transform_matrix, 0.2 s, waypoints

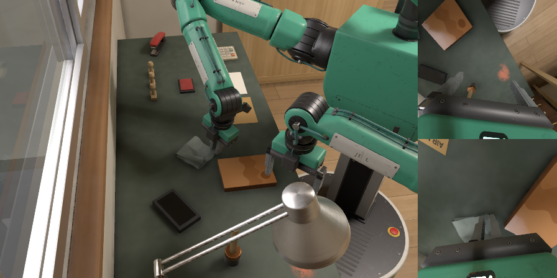R 365 -383 27, -2 -15 -99, 14 98 -15, 13. L 495 -74 204, 0 0 -100, 0 100 0, 110. Camera 1124 129 934, -59 -42 -69, -59 81 1
right matrix: -0.990 0.141 -0.017 0.365 0.142 0.978 -0.154 -0.383 -0.005 -0.154 -0.988 0.027; gripper: 0.013
left matrix: -1.000 -0.001 -0.003 0.495 -0.001 1.000 0.002 -0.074 0.003 0.002 -1.000 0.204; gripper: 0.110

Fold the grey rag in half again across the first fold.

right matrix: -0.958 0.284 -0.033 0.365 0.286 0.949 -0.133 -0.383 -0.007 -0.137 -0.991 0.039
left matrix: -1.000 -0.001 -0.002 0.495 -0.001 1.000 0.001 -0.074 0.002 0.001 -1.000 0.204
